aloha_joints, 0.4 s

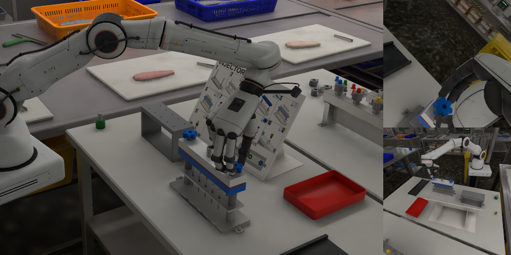R joints 42 51 51 -73 128 87, 456 -516 1047, 0 -1 -100, -99 -10 0, 32, tips 22 37 176, 34 90 178, 9 91 177, -14 61 79, -31 59 72. Torso joints 580. Base. Camera -518 -1332 1811, 62 63 -46, 72 -69 4
[0.738, 0.896, 0.898, -1.279, 2.233, 1.511, 0.23, 0.022, 0.037, 0.176, 0.034, 0.090, 0.178, 0.009, 0.091, 0.177, -0.014, 0.061, 0.079, -0.031, 0.059, 0.072, 0.580, 0.000, 0.000, 0.000]

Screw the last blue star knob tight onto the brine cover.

[0.757, 0.987, 0.735, -1.391, 2.477, 1.444, 0.12, 0.023, 0.053, 0.173, 0.032, 0.081, 0.175, 0.008, 0.084, 0.176, -0.014, 0.061, 0.079, -0.031, 0.060, 0.072, 0.581, 0.000, 0.000, 0.000]
